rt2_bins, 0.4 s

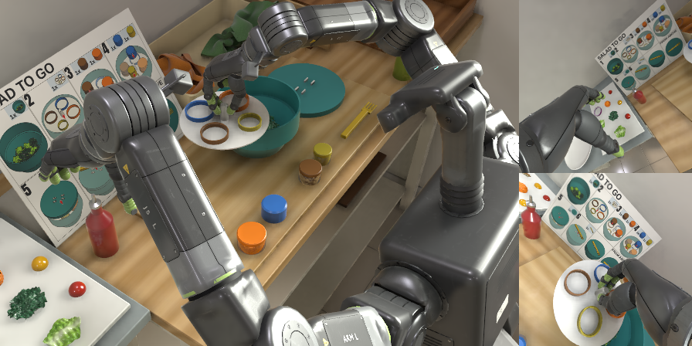R 561 19 182, 0 1 -100, 96 26 0, 8, tips 15 35 124, 24 58 125, 6 57 125, -10 43 56, -22 41 51. L 470 398 334, 0 0 -100, -100 0 0, 96, tips 15 12 123, 21 -106 124, 4 -106 125, -13 -107 122, -28 -104 102. Base. Camera -46 742 962, 41 -57 -71, -80 -60 2

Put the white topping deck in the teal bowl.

0 132 59 127 128 128 79 255 128 131 127 128 127 128 128 128 128 128 128 128 128 128 128 128 128 128 128 128 128 0 128 128 128 128 128 128 128 128 128 128 128 128 128 128 128 128 128 128
